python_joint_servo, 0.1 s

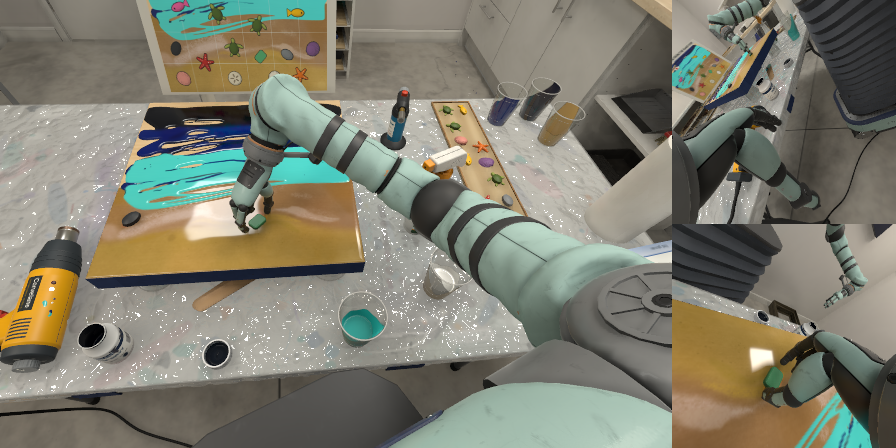R joints 53 24 -30 79 121 -119 -30, 473 -63 129, 0 0 -100, -46 89 0, 25, tips 13 13 104, 13 66 106, 5 37 61. L joints -21 68 21 90 139 -99 -53, 271 518 101, -7 -3 -100, -41 91 0, 81, tips 13 16 100, 18 -95 101, 3 -95 102. Torso joints 257. Base. Head -25 50. Camera 118 -30 612, 49 -27 -83, -42 -91 5
right.servo_j([0.923, 0.416, -0.524, 1.384, 2.106, -2.075, -0.528])
right.gripper.move(0.025)
right.move_thumb(0.013, 0.013, 0.104)
right.move_index(0.013, 0.066, 0.106)
right.move_middle(0.005, 0.037, 0.061)
left.servo_j([-0.369, 1.179, 0.373, 1.578, 2.430, -1.724, -0.919])
left.gripper.move(0.081)
left.move_thumb(0.013, 0.016, 0.100)
left.move_index(0.018, -0.095, 0.101)
left.move_middle(0.003, -0.095, 0.102)
torso.move(0.257)
base.move(0.000, 0.000, 0.000)
head.move(-0.435, 0.874)

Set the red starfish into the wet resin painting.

right.servo_j([0.926, 0.423, -0.525, 1.392, 2.117, -2.078, -0.520])
right.move_thumb(0.013, 0.014, 0.104)
right.move_index(0.013, 0.066, 0.105)
right.move_middle(0.005, 0.037, 0.062)
left.move_thumb(0.013, 0.017, 0.100)
head.move(-0.432, 0.873)
